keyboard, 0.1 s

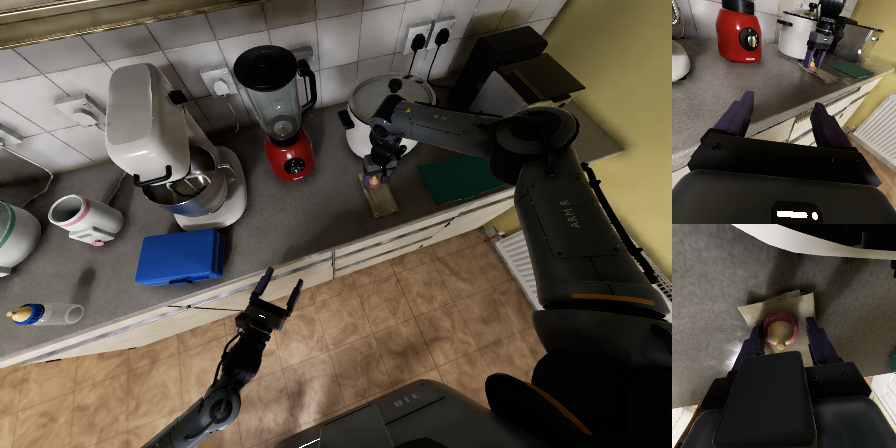R 139 683 453, 0 100 0, 97 0 23, 60. L -140 621 97, 35 14 93, 93 0 -36, 80. Base. Camera 704, 0 92 38, 100 0 0

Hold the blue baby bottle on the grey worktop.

R> r12
